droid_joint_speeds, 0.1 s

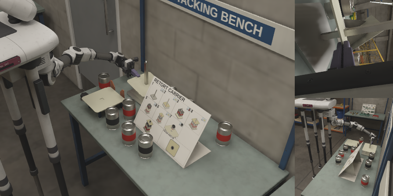R joints -33 78 115 43 -3 88 26, 834 -76 898, -20 -97 -14, -3 -14 99, 2. Torso joints 686. Base. Camera -450 -1278 2040, 60 53 -60, 66 -75 0

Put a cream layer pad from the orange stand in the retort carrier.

[0.14, -0.15, 0.03, -0.28, 0.11, 0.04, 0.10, 1.00, 0.000, 0.000, 0.000, 0.00]
